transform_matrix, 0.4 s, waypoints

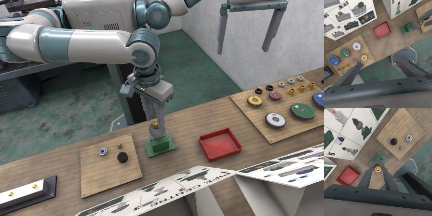R 523 234 168, 0 0 -100, -62 -78 0, 40. L 377 516 326, 0 0 -100, 0 -100 0, 128. Base. Camera 917 305 644, -68 -8 -73, -2 100 -8
right matrix: 0.782 -0.624 0.001 0.523 -0.624 -0.782 0.000 0.234 0.001 0.000 -1.000 0.168; gripper: 0.040
left matrix: 1.000 0.000 -0.002 0.377 0.000 -1.000 -0.002 0.516 -0.002 0.002 -1.000 0.326; gripper: 0.128
base: 0.000 0.000 0.000

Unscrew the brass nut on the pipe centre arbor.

right matrix: 0.159 -0.987 -0.002 0.523 -0.987 -0.159 0.006 0.234 -0.006 0.001 -1.000 0.158
left matrix: 1.000 0.000 -0.002 0.378 0.000 -1.000 -0.002 0.516 -0.002 0.002 -1.000 0.326
